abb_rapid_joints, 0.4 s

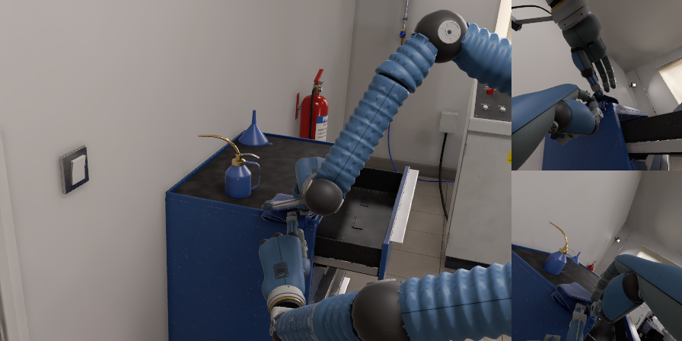R joints 118 -8 24 90 94 92 -28, 715 -295 206, 14 -55 -82, 21 -79 57, 10, tips 27 58 199, 37 82 191, 7 107 200, -22 108 194. L joints 68 4 58 53 -106 52 31, 729 -252 73, 16 -90 -41, -41 32 -86, 0, tips 56 -124 151, 50 -176 194, 10 -64 104, -18 -60 95. Torso joints 333. Camera 411 1042 840, 30 -88 -37, -94 -33 4
T_ROB_R: MoveAbsJ [117.8,-8.4,24.5,89.7,93.5,91.7,-27.7], vmax, fine, tool0;
T_ROB_R: g_MoveTo 10.2;
T_ROB_R: Set_thumb [26.8,58.3,199.0];
T_ROB_R: Set_index [36.9,81.9,191.1];
T_ROB_R: Set_middle [6.9,106.8,199.5];
T_ROB_R: Set_ring [-22.0,107.5,193.6];
T_ROB_L: MoveAbsJ [68.3,4.1,58.1,52.9,-105.5,51.5,31.1], vmax, fine, tool0;
T_ROB_L: g_MoveTo 0.0;
T_ROB_L: Set_thumb [55.7,-124.0,150.9];
T_ROB_L: Set_index [49.9,-175.6,193.5];
T_ROB_L: Set_middle [9.8,-64.1,103.6];
T_ROB_L: Set_ring [-18.4,-60.4,94.8];
Set_torso [332.9];

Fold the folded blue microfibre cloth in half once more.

T_ROB_R: MoveAbsJ [117.8,-8.2,23.9,90.4,92.6,91.2,-27.1], vmax, fine, tool0;
T_ROB_R: g_MoveTo 0.0;
T_ROB_R: Set_thumb [28.3,61.5,198.4];
T_ROB_R: Set_index [37.5,78.0,189.1];
T_ROB_R: Set_middle [6.8,106.7,199.6];
T_ROB_R: Set_ring [-22.1,107.1,193.6];
T_ROB_L: MoveAbsJ [68.5,4.1,58.0,53.1,-105.5,51.2,31.1], vmax, fine, tool0;
T_ROB_L: Set_thumb [55.6,-124.0,150.8];
T_ROB_L: Set_index [50.8,-174.6,193.5];
T_ROB_L: Set_middle [9.8,-64.1,103.5];
T_ROB_L: Set_ring [-18.4,-60.8,95.1];
